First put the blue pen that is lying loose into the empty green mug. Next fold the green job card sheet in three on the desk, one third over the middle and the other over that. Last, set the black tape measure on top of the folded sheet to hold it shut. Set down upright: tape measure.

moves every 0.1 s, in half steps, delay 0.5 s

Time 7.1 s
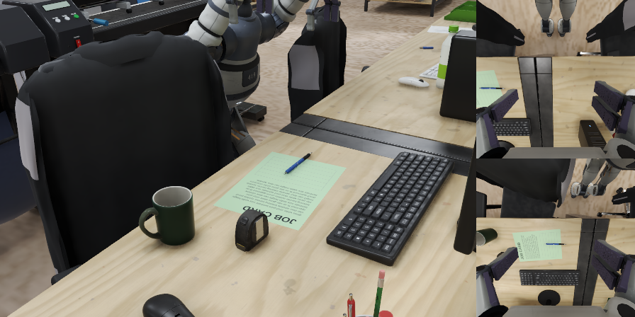C528 R504559542500600500558500581120e505534601 L557579607501600500558500581120e571541671

hold
R507522489500516500500 L505514494490500503500
R518556476500540500500 L511536488476500505500
R528586462500560500500 L518554482463500509500
R531596457500568500500 L519558480459500510500
R529596456500570500500e549550475 L517558480458500513500
R529596456498570501500e547552475 L517558480458500513500
R531596457498568501500e544554472 L519560480458500513500e556558561
R531596457498568501500e538554472 L519558480457500511500e551560558
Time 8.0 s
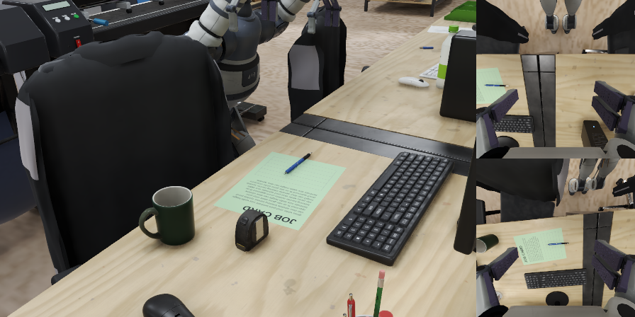C528 R506565539500600500570500571120e507535600 L558583606499600491558508581120e573542673

R530596455498570499500e534556469 L517560480457500511500e546564557
R530596455498570499500e524544468 L517558480457500511500
R531596457498570499500e519540471 L520560482457500511500
R531598457498568499500 L520558482457500511500
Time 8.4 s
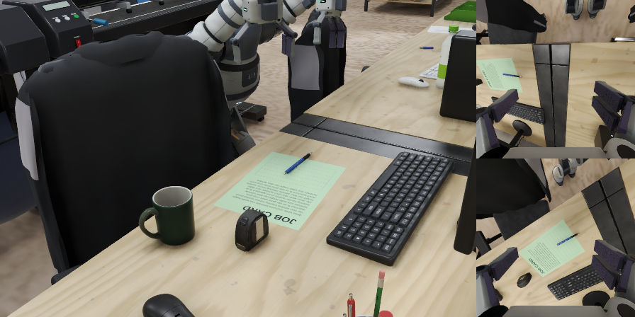C528 R512583531500600501594500533120e516544596 L562595602492593465557533575120e584549685

R530598455498570499500 L513546488467500510500
R530598455498570499500 L507524494481500506500
R523574466499552498500 L501506498
R513542481499528498500
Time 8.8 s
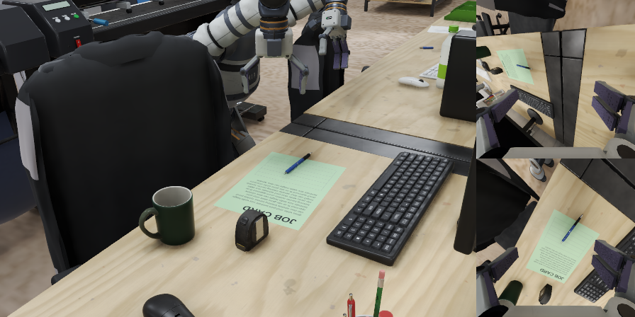C528 R518603522500600501599500484120e523555588 L565607598486578439554558561120e594563698

hold
hold
R500500500498500501500
hold
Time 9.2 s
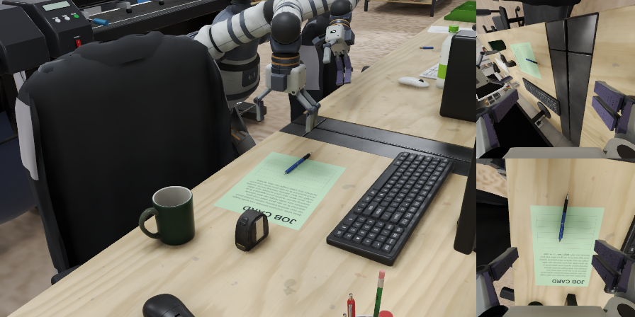C528 R524621514499600501583501444120e526565582 L567613596483567428552569551120e596570702

hold
R502528499500500500460
R503556497500500500460e510528497
R505578496500500500460e513538494
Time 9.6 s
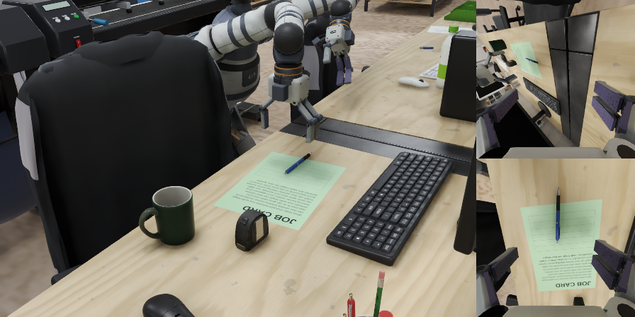C528 R524622514500600500581500441120e526566581 L567613596483567428551569551120e596570702

R503574495500500500460e512542492
R501562498499500498460
R500554500499500498460
R500542500500500500460
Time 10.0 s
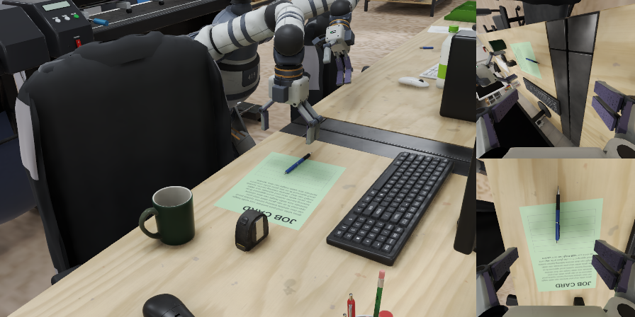C528 R525627514500600500580500441118e527568581 L567613596483567428551569551120e596570702

R500528500498500501466
R500516500
hold
hold
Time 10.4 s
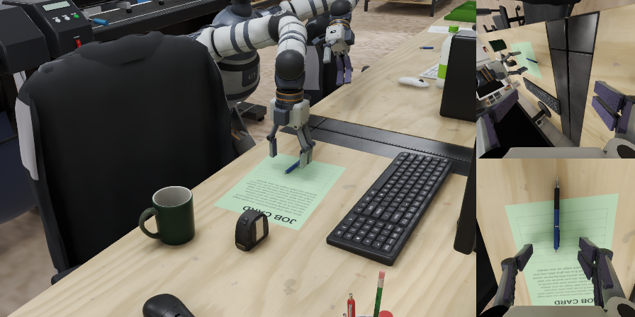C528 R525640513500600500580500441067e528574580 L567613596483567428551569551120e596570702

hold
hold
hold
hold
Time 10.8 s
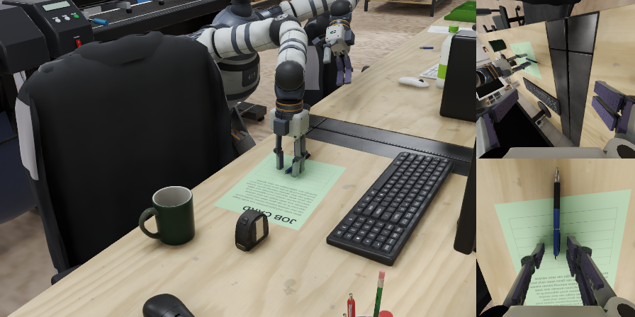C528 R525644513500600500580500441040e529576580 L567613596483567428551569551120e596570702

R500506500
R500512500
hold
R500514500
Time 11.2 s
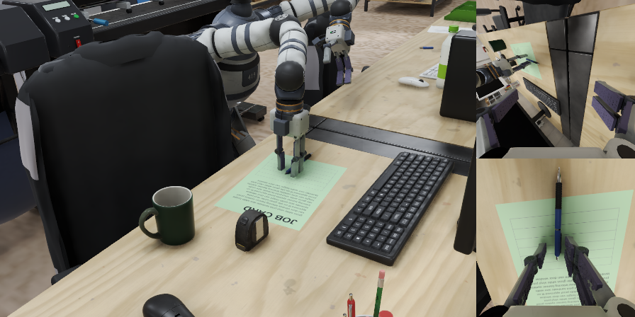C528 R525644513500600500580500441033e529576580 L567613596483567428551569551120e596570702

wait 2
R500506500
R500500500
R500498500
hold
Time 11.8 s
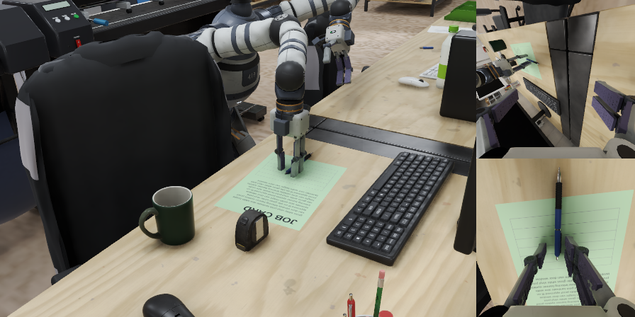C528 R525644513500600499580500441033e529576580 L567613596483567428551569551120e596570702

hold
hold
hold
R500500500502500499467
hold
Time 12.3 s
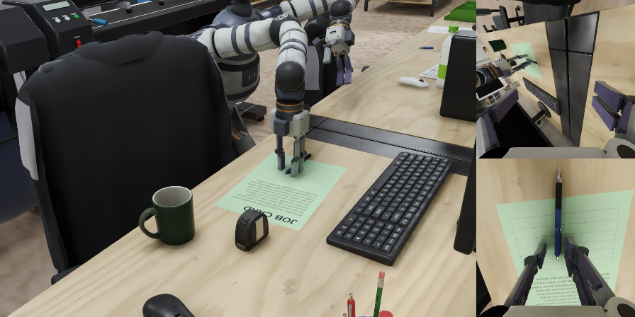C528 R525643513500600500580500441033e529576580 L567613596483567428551569551120e596570702

hold
hold
hold
hold
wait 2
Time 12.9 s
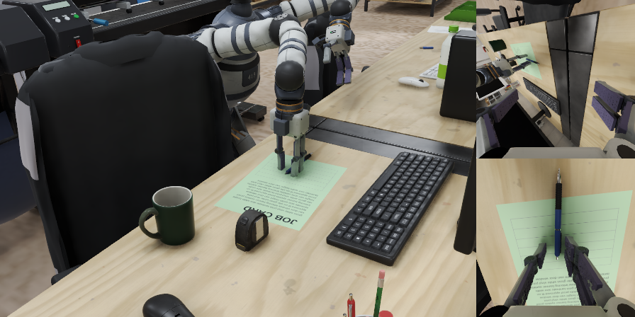C528 R525643513500600500580500441032e529576579 L567613596483567428551569551120e596570702

R500476500
R497450497499500502500
R479420479488500510500e496476507
R457410461478500517500e496478507
R439406443468500524500e498484507
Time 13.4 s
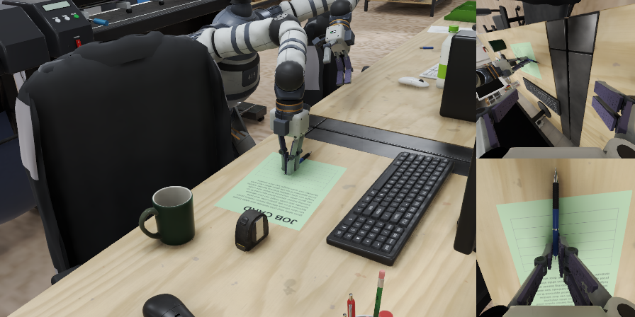C528 R525643513500600500580500441009e529576579 L567613596483567428551569551120e596570702

R433408437462500528500e500490506
R427414432460500533500
R424418427458500534500
R419426424454500535500
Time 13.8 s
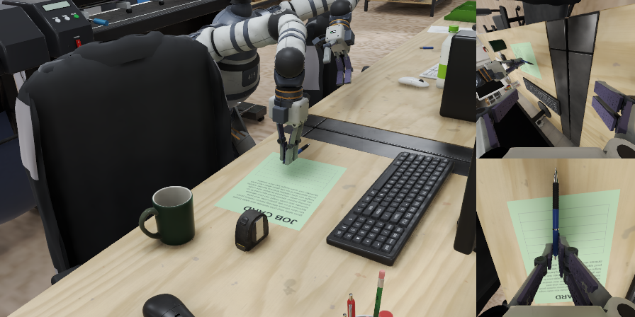C528 R522631510495600494580500441009e528571581 L567613596483567428551569551120e596570702

R416432423452500535500
R413438420451500538500e509536495
R412442416449500540500
R410452414448500541500
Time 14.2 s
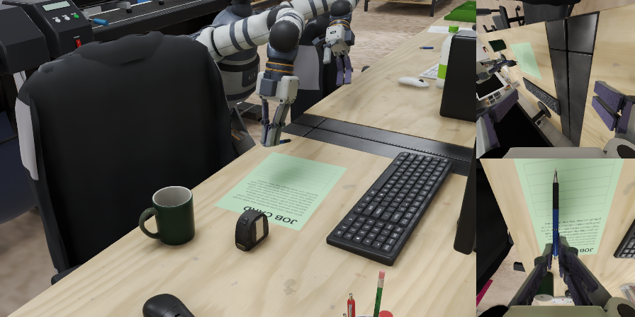C528 R509615497478593470580500441009e527570581 L567613596483567428551569551120e596570702

R408456415448498541500
R408460415448498541500e495568464
R408462415448498541500e486578452
R407466413446500541500
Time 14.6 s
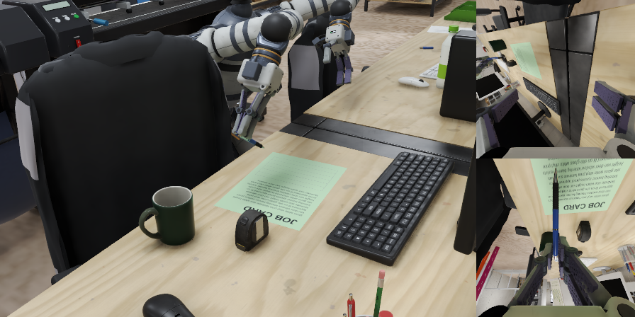C528 R493603482459573445580500440009e528574579 L567613596483567428551569551120e596570702

R413468420447498539500
R444482446464498527500
R474490475481498514500
R496498495
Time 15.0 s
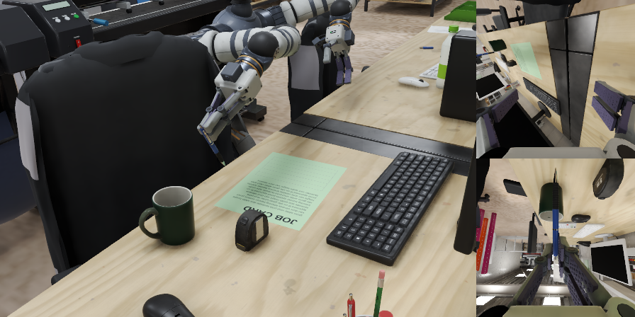C528 R476595466445540427580501440009e527585572 L567613596483567428551569551120e596570702

hold
hold
hold
R500530500
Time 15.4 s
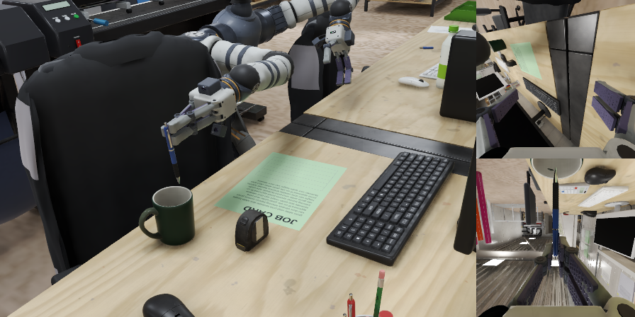C528 R465591455441512420580501441009e522596564 L567613596483567428551569551120e596570702

R500558500
R498582501
R498582501
R498578501499500498500
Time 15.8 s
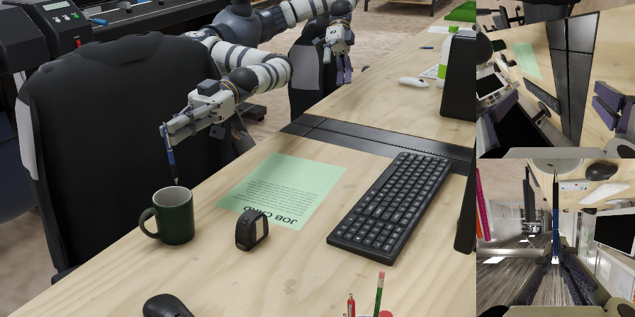C528 R464591455441510420580500441009e521598563 L567613596483567428551569551120e596570702

R500570500
R500560500
R500546500
R500526500
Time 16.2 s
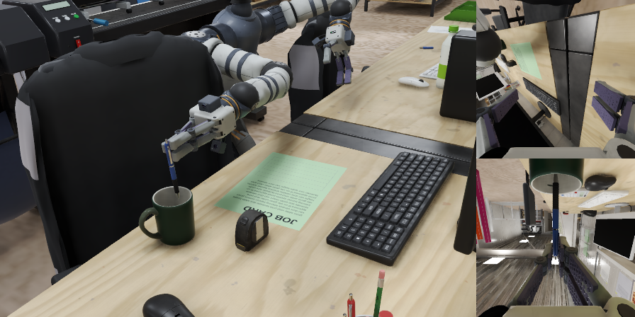C528 R464601455441510420580501441009e521604564 L567613596483567428551569551120e596570702

hold
R500502500
hold
hold
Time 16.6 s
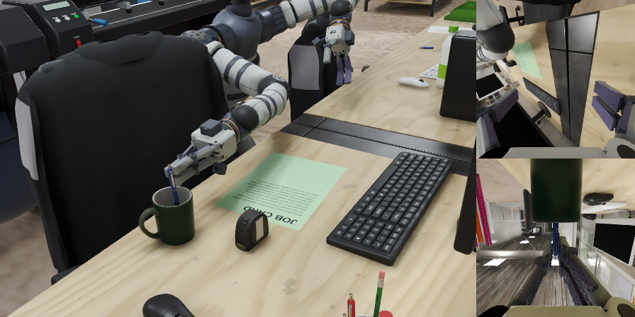C528 R464615455441510420581500441009e519615565 L567613596483567428551569551120e596570702

R500500500500500500536
hold
hold
hold
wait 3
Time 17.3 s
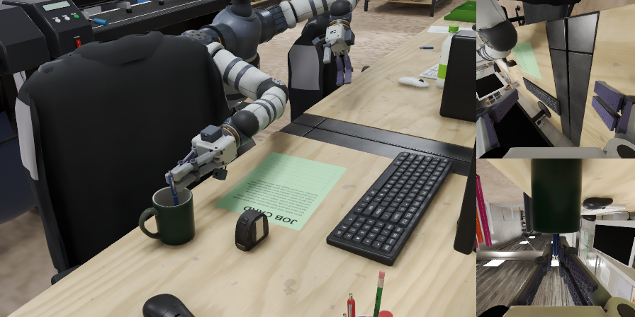C528 R464616455441511420581500441009e519616565 L567613596483567428551569551120e596570702

hold
hold
hold
R500490500 L498492501e490472501
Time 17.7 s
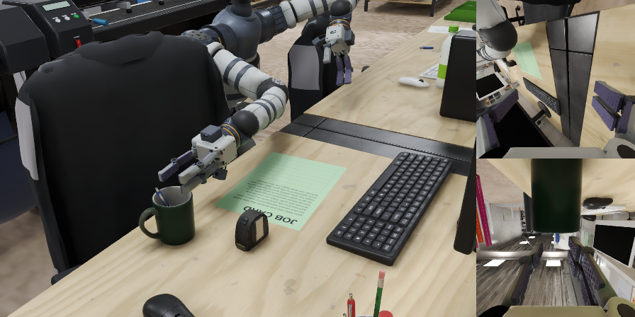C528 R464616455441511420581500441045e519616565 L567613596483567428551569551120e596570702

R498470501499500498500e502450501 L496472501499500498500e465412502
R498448501497500497500e497418505 L494448502497500497500e436356503
R499444502e486410508 L499440502e422342496
R501456502e472432511 L502452501e426366489
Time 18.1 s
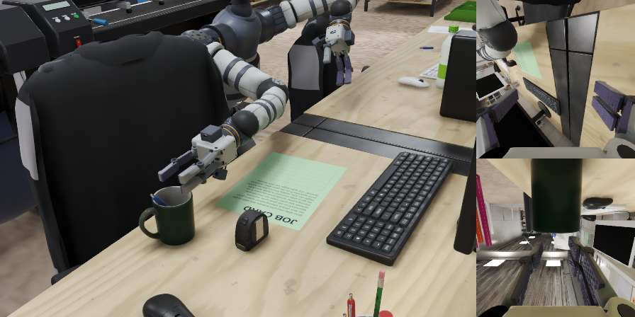C528 R464616455441511420581500441045e519616565 L567613596483567428551569551120e596570702

R502482499503500503500e471460509 L506478498502500501500e444410481
R503506497e482488503 L506504498503500503500e468454478
R501514498503500503500 L504512499503500503500
hold
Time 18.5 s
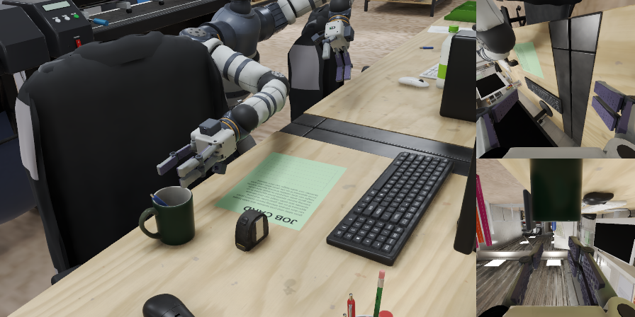C528 R464611455441510420580498441045e519609565 L566608596483566427552569551120e591557703

hold
L498496501
R502498501500500500540
R516490518500500500540
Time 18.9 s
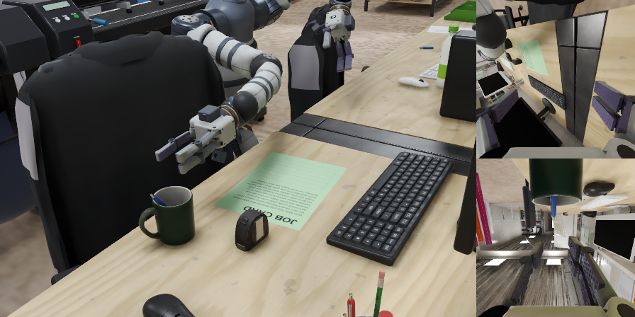C528 R464606455441510420580499441045e514600567 L567603596482566427551569551120e580538699

R531480541502500499540
R547478553520498502540
R555486552542496508540
R560498547560490511533
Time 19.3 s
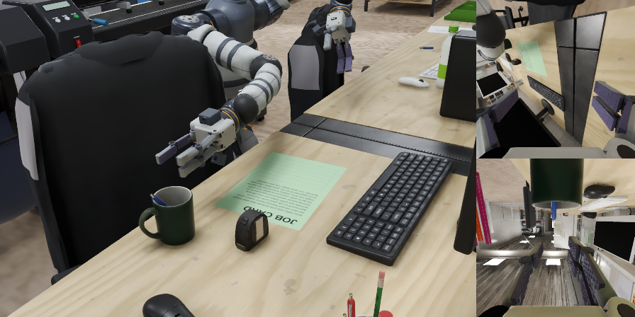C528 R464606455441510420580500441045e514600567 L567603596482567428551569551120e580537699

R562508546567486513500
R564516546568482511500
R564522547568480511500
R564526547567476507500
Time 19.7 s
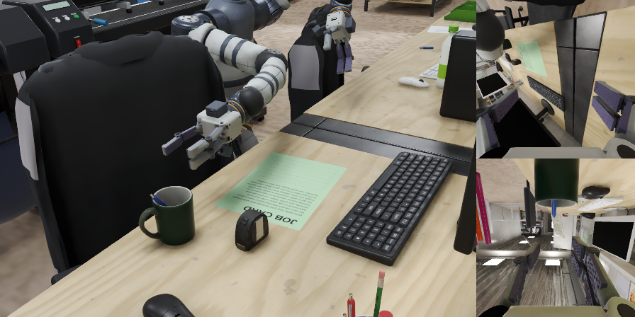C528 R469604461442513420581502441067e520595572 L567603596482567428551569551120e580537699

R564530547564472506500
R564534546562468504500
R564540547561466502500
R562542548561464501500
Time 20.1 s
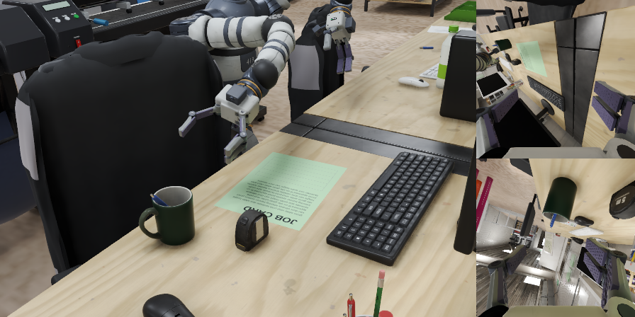C528 R481606471446541426584533457100e523568579 L567603596482567428551569551120e580538699

R564544547560462497500
R562546548557458495500
R562548548554456492500
R562550548553454490500
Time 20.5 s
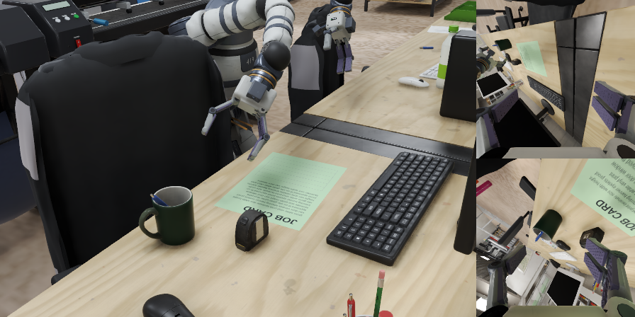C528 R493611480456566439586549490100e518554580 L567603596482567428551569551120e580538699

R564552547550452487500e463492459
R564554547549450483500e463502455
R564554547546450480500
R564554547544450479500
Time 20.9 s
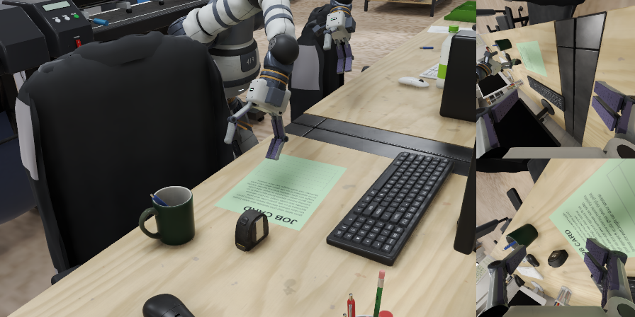C528 R504620489468585457584546529100e511547575 L567603596482567428551569551120e580537699

R562554548541450477500
R546538534528464481500
R522518518515482487500
hold
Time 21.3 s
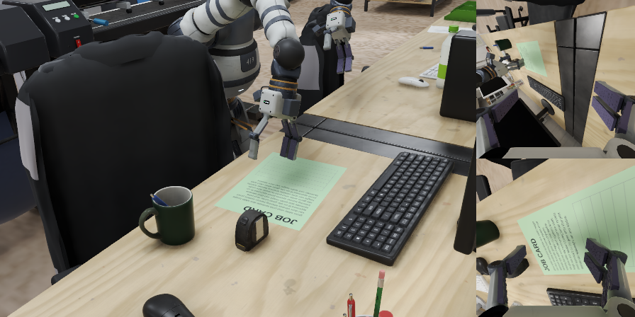C528 R516629498485597479571525565100e505547568 L567603596482567428551569551120e580537699

hold
hold
R504528499500498500500
R504552499498498501500
